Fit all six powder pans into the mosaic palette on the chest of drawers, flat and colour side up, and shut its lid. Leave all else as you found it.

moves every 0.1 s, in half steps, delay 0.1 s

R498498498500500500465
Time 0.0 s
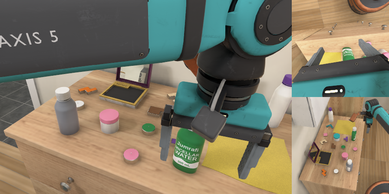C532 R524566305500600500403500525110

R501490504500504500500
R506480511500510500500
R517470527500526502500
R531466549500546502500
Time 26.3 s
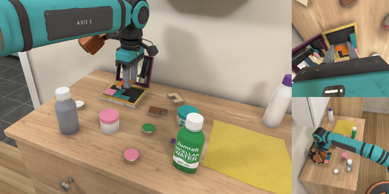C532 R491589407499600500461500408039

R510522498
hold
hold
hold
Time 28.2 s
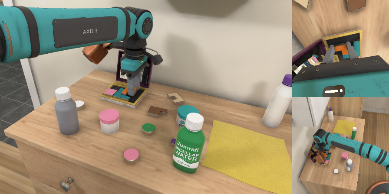C532 R493596407500600500463500407039

hold
hold
R498498498
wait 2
R498498498500500500514
R498498498500500500506
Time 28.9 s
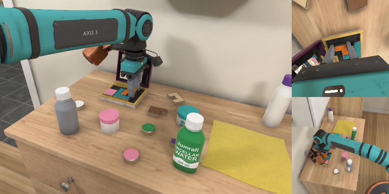C532 R493596407500600500464500407042

hold
hold
R498490498
R498474498
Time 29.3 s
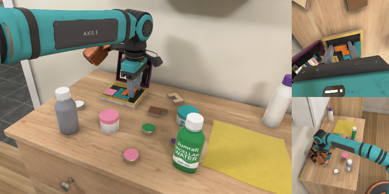C532 R493596407500600500464500407045

R501462494502510502500
R509458484503528506500
R519460472506552511500
R530466462511572514500
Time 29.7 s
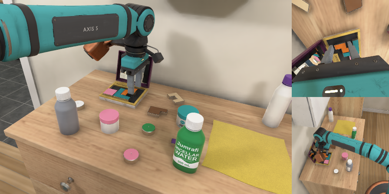C532 R494591405498600501453500412045

R537472457515588518500
R542476452519596517500
R544480451521602516500
R546482451523602512500
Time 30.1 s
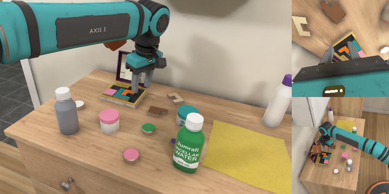C532 R500588399491599513418500443045

R550484452524604510500
R552484450525602506500
R552490452527598501500
R549494455524590498500
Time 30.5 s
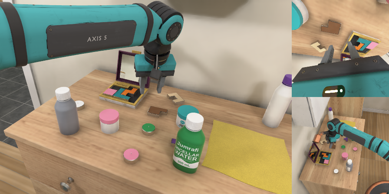C532 R508586391498596528400499495045

R538506463520572496500
R526520475513550496500
R514524485
R505520493
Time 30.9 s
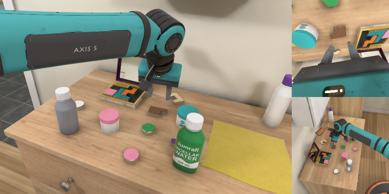C532 R514588387509593535404499527045

R501508496502504498500
hold
R498498498
hold
hold
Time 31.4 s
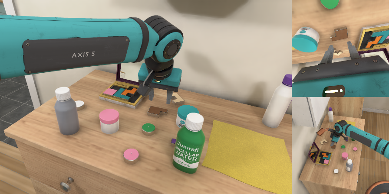C532 R514589387510593536404500529045

R498502498500500500531
R498508498
R498514498
R498518498500502498500
R496524499
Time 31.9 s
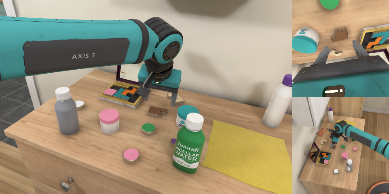C532 R514591387510593536404500529076

R496532499
R496534501
R498530500
hold
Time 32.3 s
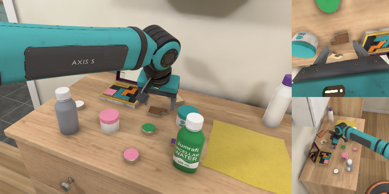C532 R514597387511593536404500529076

R498510498
hold
hold
hold
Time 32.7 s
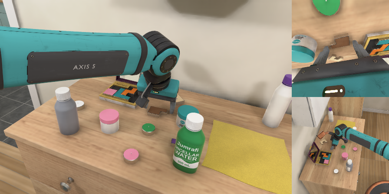C532 R514598387511593536404500529076

R498496498
R498496498500500500478
hold
hold
hold
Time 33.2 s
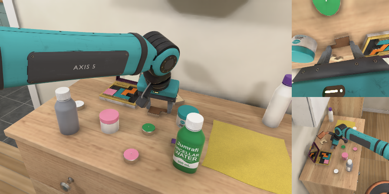C532 R514598387511593536404500529059

R498494498
R498482498500500500495
R498468498
R498458498
R498456498
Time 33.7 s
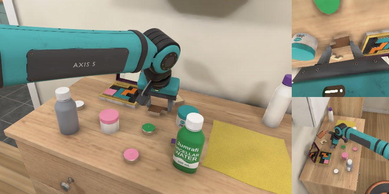C532 R514595387511593535404500529059

R498466498
hold
hold
hold
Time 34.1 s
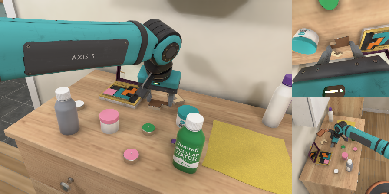C532 R514591387511593535404500529059

hold
R489486506
R475474517500502500500
R449466542500504500500
R420468565502506500500
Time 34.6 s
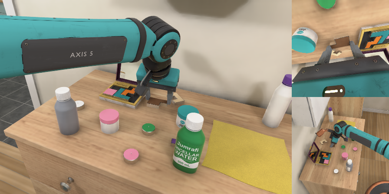C532 R511589389511593535405500530059

R398474586502506500500
R383480596502508500500
R376486602502508500500
R378492601502508500500
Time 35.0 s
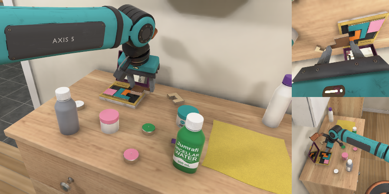C532 R495586403513593535406501534059

R392504589502506500500
R413516571502506500500
R443526545
R469530522
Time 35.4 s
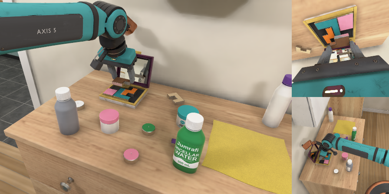C532 R481587415515593535407501537059

R487524508
R496514501
hold
hold
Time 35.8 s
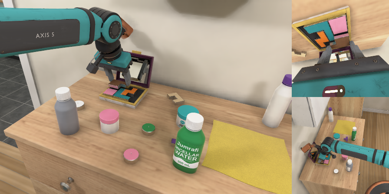C532 R479591416515592535407500538059

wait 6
R497498496500498502500
R495500497
R495504497
R495508497
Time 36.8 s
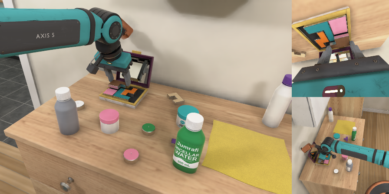C532 R479591416514593535407500537059

R498510498
R498512498
R500512498
R498512498
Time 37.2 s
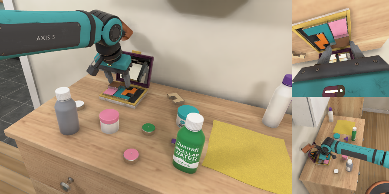C532 R479593416514593535407500537059

hold
hold
hold
hold
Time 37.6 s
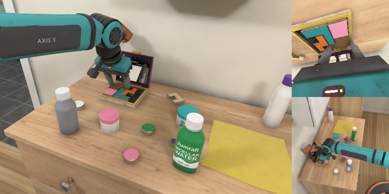C532 R479595416514593535407500537059

R500498498500500500514
R500498498500500500507
hold
hold
R498494498
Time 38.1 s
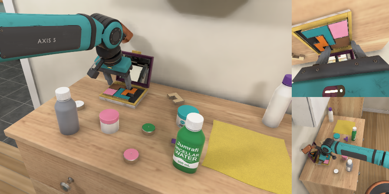C532 R479595416513593535407500537066

R498482498
R501466494498498500500
R517460470492498503500
R534460443483496505500
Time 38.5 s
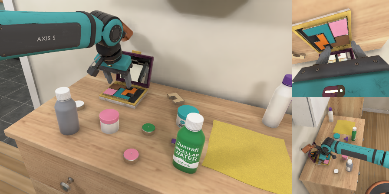C532 R480591414513593534407500536066

R557468410473494509500
R573474385466492512500
R586480369460492515500
R592482359458492516500
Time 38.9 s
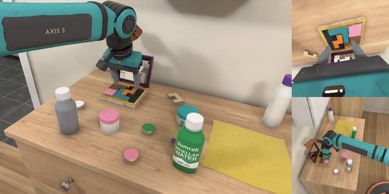C532 R490587400507598520406500533066

R594484357456492514500
R594486355456492514500
R594488355453492513500
R594488357455492512500
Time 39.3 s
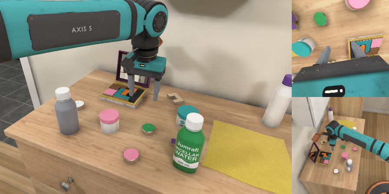C532 R504585379499600498404500529066

R594492359455492512500
R595496363455492512500
R591500372457492512500
R583506385463492509500
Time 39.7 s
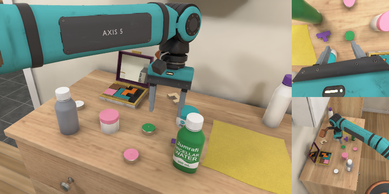C532 R519585359493597476403500525066

R560518414470494505500
R536526443
R517524470
hold
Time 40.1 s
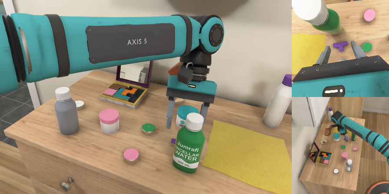C532 R527588348492593464402500522066

hold
hold
hold
hold
R496510499498500500510
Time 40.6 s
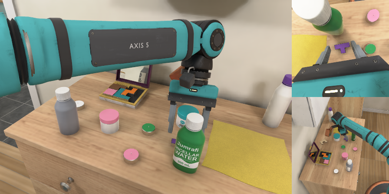C532 R528589347492593464402500522066

R495522497
R495534497
R495540497
R496536499
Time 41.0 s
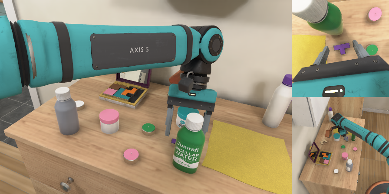C532 R528594347492592463402500522076

R496532499
R498520498
hold
hold
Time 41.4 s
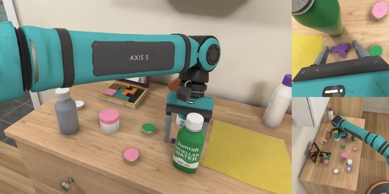C532 R527598347492592463402500522076

hold
hold
R498498498500500500478
hold
hold
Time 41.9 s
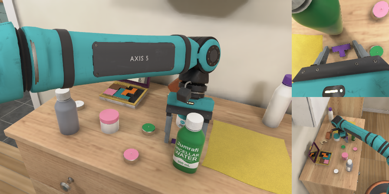C532 R527598347492592463402500522059

hold
R498494498
R498482498
R498470498
R498458498
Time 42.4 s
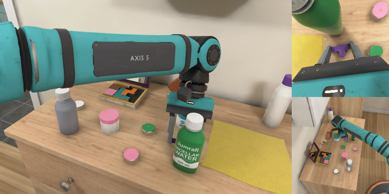C532 R527596347492592463402500522059

R498456498
R498466498
hold
hold
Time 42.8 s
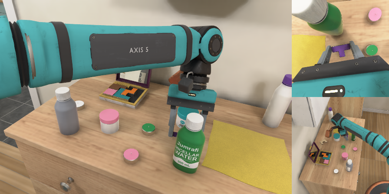C532 R527592347492592463402500522059

hold
hold
R493484505500496500500
R484472515500488500500
R468462534500470500500
